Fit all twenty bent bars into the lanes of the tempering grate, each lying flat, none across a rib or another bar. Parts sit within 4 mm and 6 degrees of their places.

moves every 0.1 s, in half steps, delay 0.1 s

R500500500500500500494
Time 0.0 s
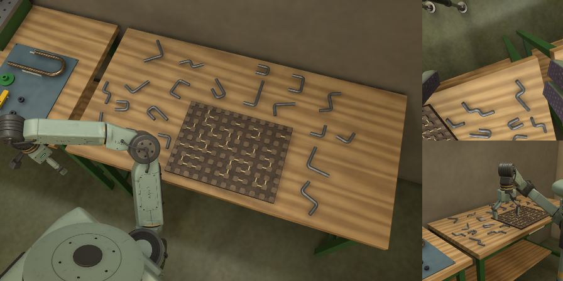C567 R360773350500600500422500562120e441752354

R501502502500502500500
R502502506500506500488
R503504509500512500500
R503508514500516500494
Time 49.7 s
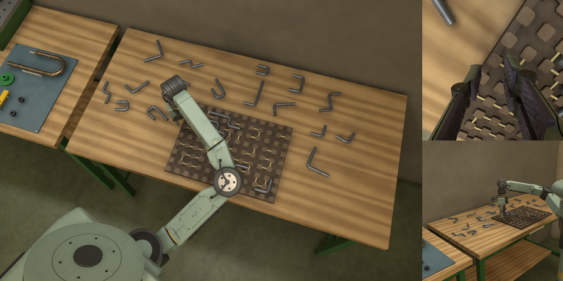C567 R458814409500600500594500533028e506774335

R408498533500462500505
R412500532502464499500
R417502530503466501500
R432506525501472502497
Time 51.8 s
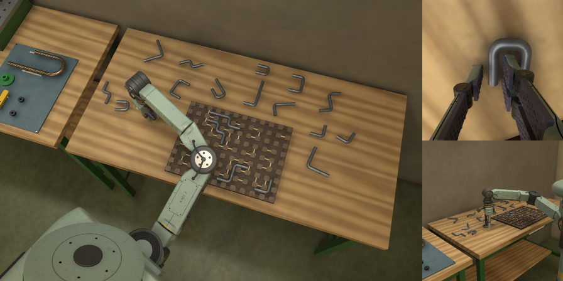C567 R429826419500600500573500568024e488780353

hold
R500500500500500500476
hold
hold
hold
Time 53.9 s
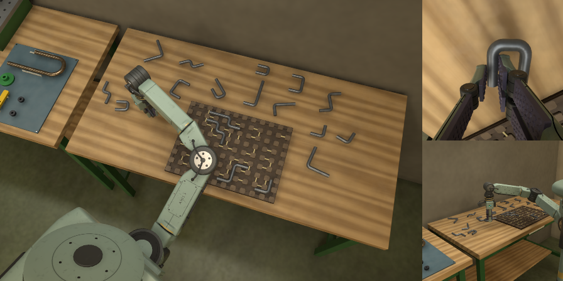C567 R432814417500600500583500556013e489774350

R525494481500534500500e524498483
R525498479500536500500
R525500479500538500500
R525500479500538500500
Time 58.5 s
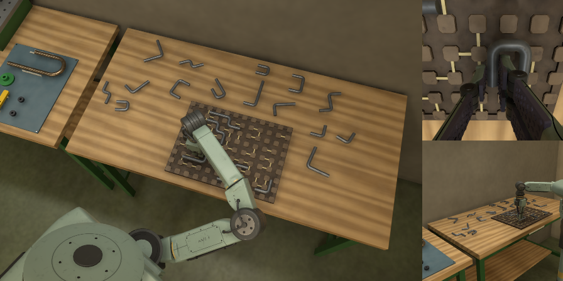C567 R480820377500600500470500405013e523768298

R500508500
R500508500
R500508500
R500506500
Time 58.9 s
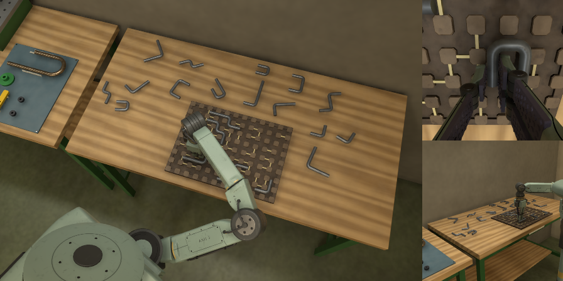C567 R480822377500600500470500405013e523768298

R498506501
R497506499
hold
hold
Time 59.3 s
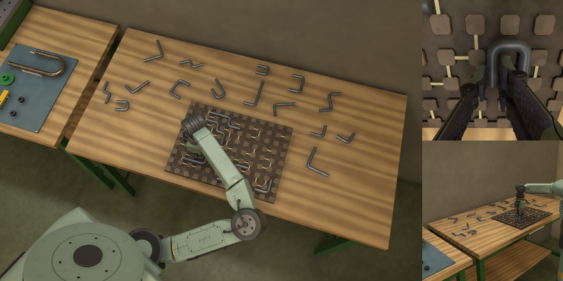C567 R480823377500600500470500405013e523769298

hold
R500500500500502500515
R500500500500502500508
hold
hold
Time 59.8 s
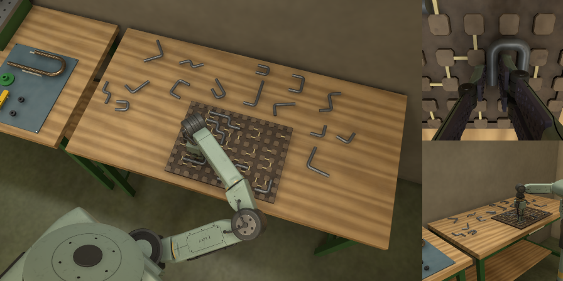C567 R480823377500600500469500405020e523769298

hold
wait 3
R500496500
R500488500
R503476501
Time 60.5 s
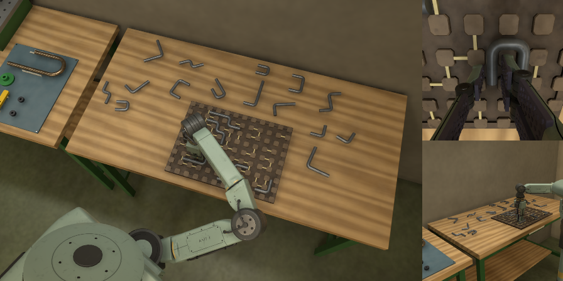C567 R480823377500600500469500405021e523769298

R501468502500500500504
R492468507500498500500
R481474513
R468480524500498500500
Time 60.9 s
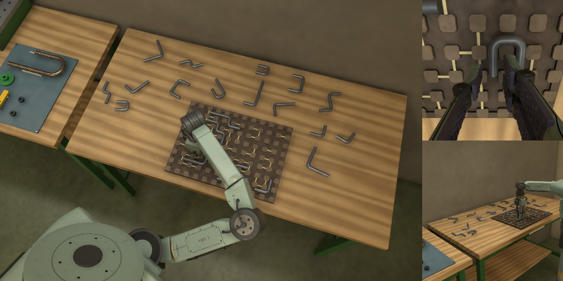C567 R479817377500600500469500405025e522766298

R458486531500496500500e482494548
R443492543500494500500
R429496551500494500500
R420500557500494500500
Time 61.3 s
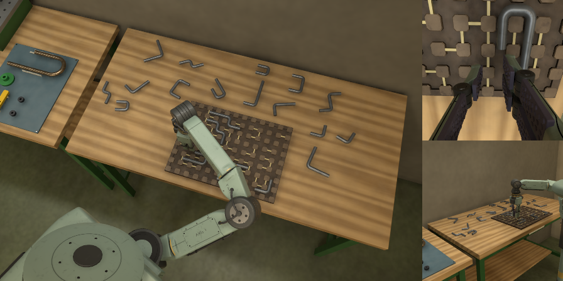C567 R468814386500600500473500404025e515763313

R421502558500494500505
R419500559502492499500
R417500560502492499500e444504578
R417500560503494501500
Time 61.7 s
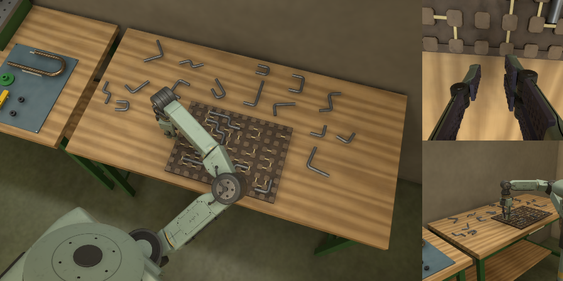C567 R453814397500600499477499403030e507762326

R417500562503494501500
R417498560502492499500
R414498557500492500500
R415498556501494502500
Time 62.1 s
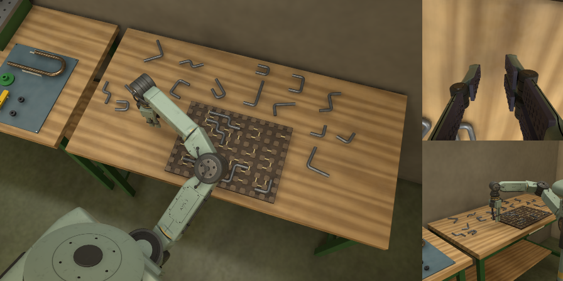C567 R432813411501600499483499401030e488763346

R417500555503494501500
R416502558502492499500
R416504558502492499500
R418504557503494501500
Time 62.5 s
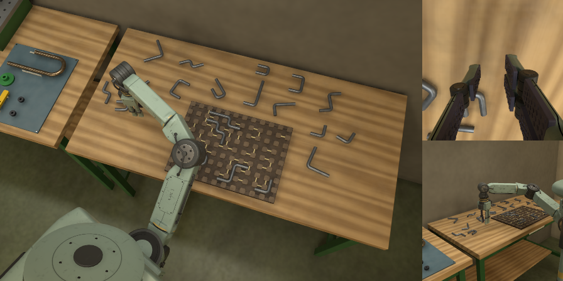C567 R414813424500600499488499401030e468766357

R424506555503494501500
R436512547
R450516538502496499500
R466520530
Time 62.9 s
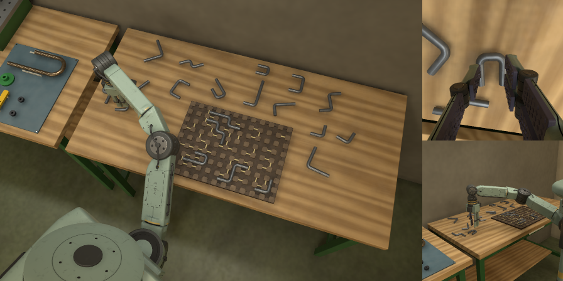C567 R398815435500600499492499400030e447771363

R479522520
R491516510503498501500
hold
R503500501502500499500
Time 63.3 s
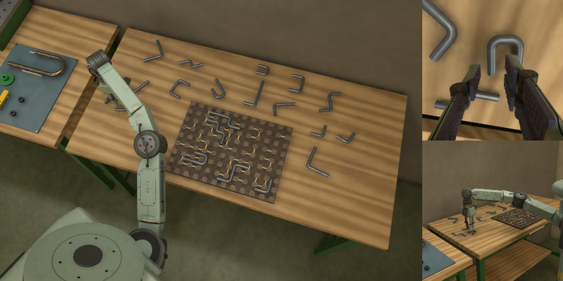C567 R394819438500600499494499400030e443773364

hold
R500500500500500500494
R501506502
R501514502
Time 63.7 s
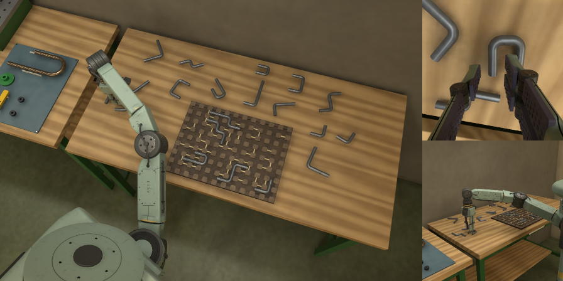C567 R394819438500600500494500400030e443773364

R501520502
R502524499
R502524499
R502520499
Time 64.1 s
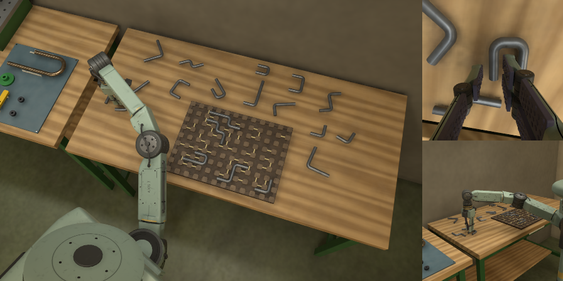C567 R394823438500600500494500400024e445775365

R500512500
R500506500
hold
hold
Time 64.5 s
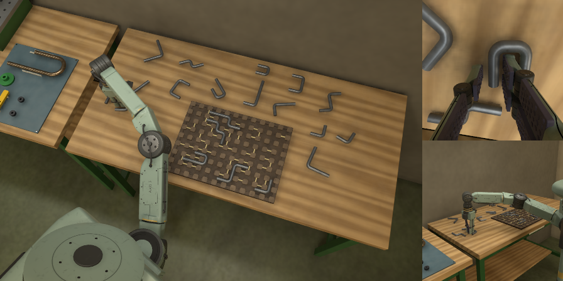C567 R394826438500600500494500400024e446776365

R500500500500500500476
hold
hold
hold
hold
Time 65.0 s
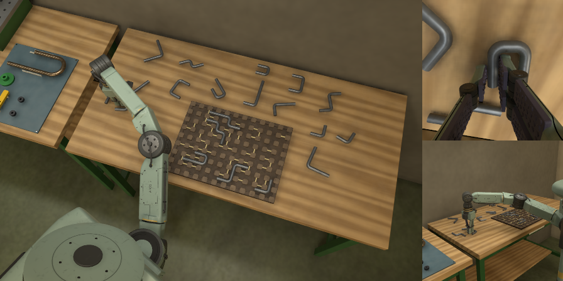C567 R394826438500600500494500400014e446776365

hold
hold
hold
hold
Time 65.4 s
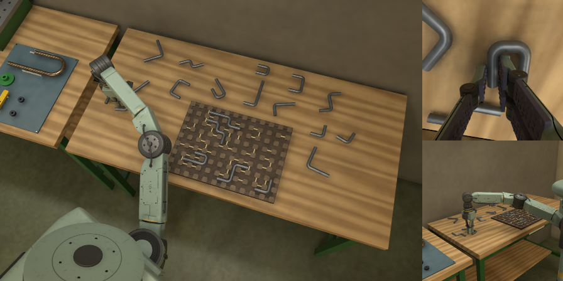C567 R394826438500600500494500400013e446776365

hold
R500494500
R500488500
R500474500
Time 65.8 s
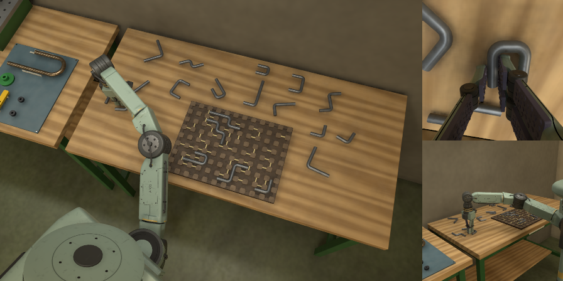C567 R394826438500600500494500400013e446776365

R500466500
R508462493
R519464487
R535470478500502500500
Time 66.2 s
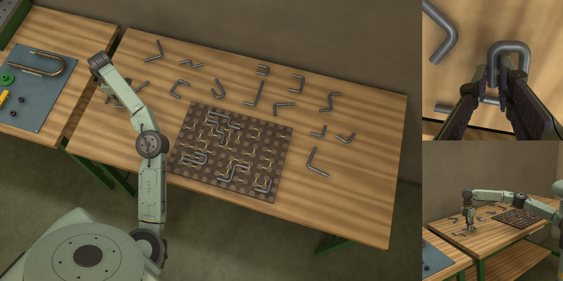C567 R395819438500600500494500400013e445773364

R549478469500504500500
R564482459
R576486451498504501500
R583492447498506501500
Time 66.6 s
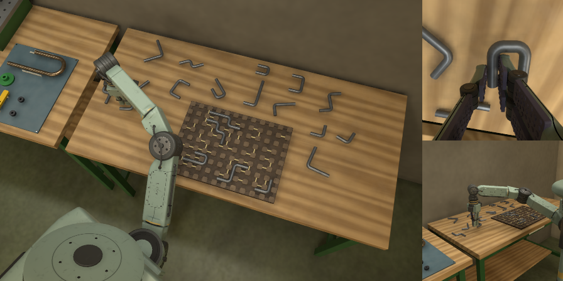C567 R405814431500600501492501400013e460768360

R588496441e601488455
R588500441497504499500
R582502443496506499500
R584500442
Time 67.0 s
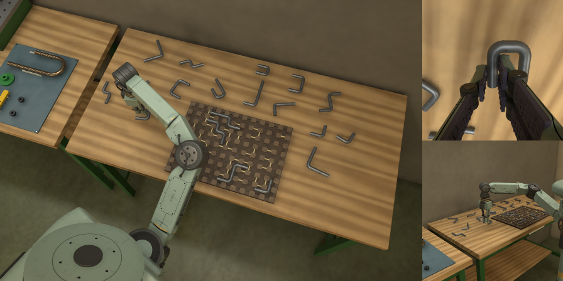C567 R426813418500600501488501401013e486764347

R586496443498504501500
R590500442498506501500
R588502441498506501500e576518438
R590502442497504499500e575536441
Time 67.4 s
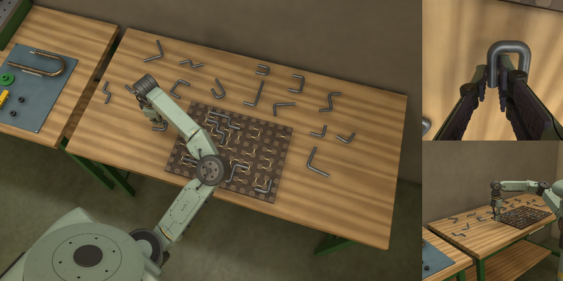C567 R442813407500600501485501401013e498762336

R589502445497504499500
R590500442498506501500
R590498440498506501500
R588500443497504499500e545514421
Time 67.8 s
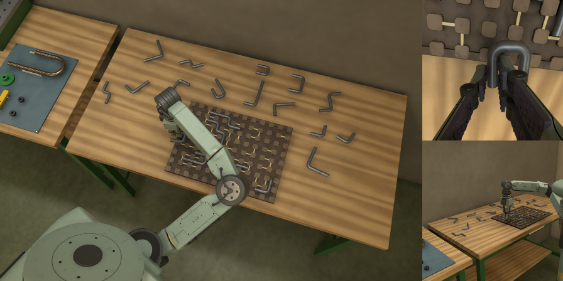C567 R461814394500600501481501402013e513767321

R588500443497504499500
R590500440500506500500
R590500440500506500500e526500409
R590502442497504499500
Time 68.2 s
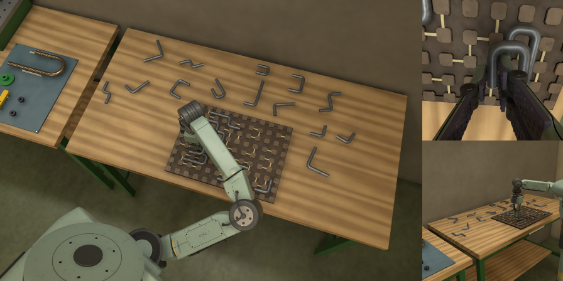C567 R480814381500600501477501403013e522770303

R592502442497504499500
R588498443498504501500
R588496443500506500500
R585500444
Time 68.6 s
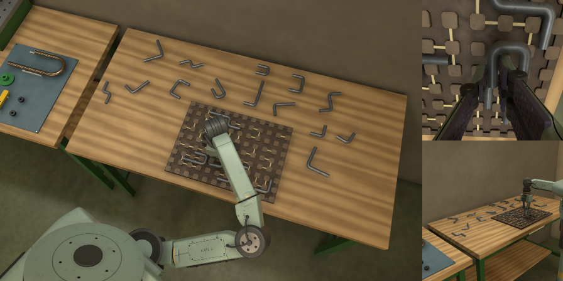C567 R500814369500600500474500403013e526772284

R578502449499504498500
R566506457497504499500
R552510468
R537516477499502498500
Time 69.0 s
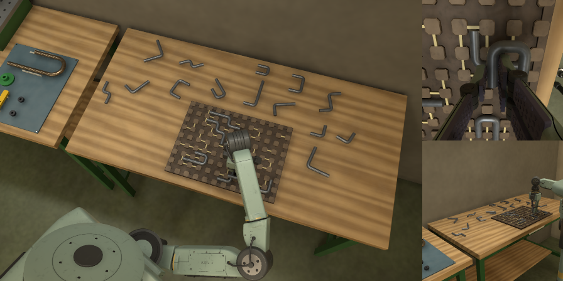C567 R518815357500600500471500404013e527775268

R522518484e499502477
R509512490
hold
hold
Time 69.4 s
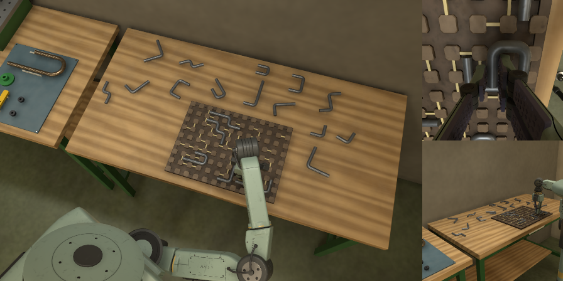C567 R523818354500600500470500405013e527776265

R500498500
hold
R502502499
R503506501
R503508501
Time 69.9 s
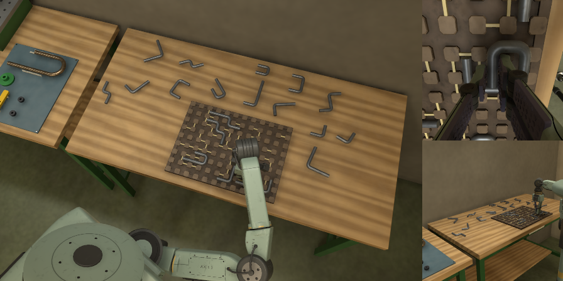C567 R523818354501600500470500405013e527776265

R500508500500502500500
R500508500
R502508499
R502510499
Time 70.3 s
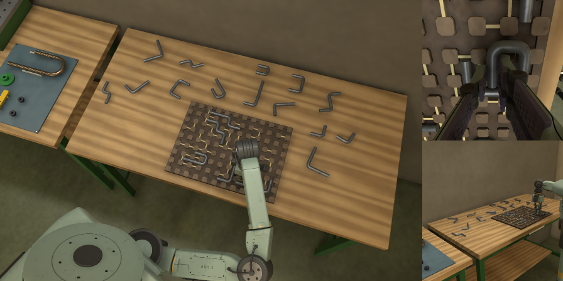C567 R523820354500600500469500405013e527777265

R500510500
R500508500
R500508500
R500506500
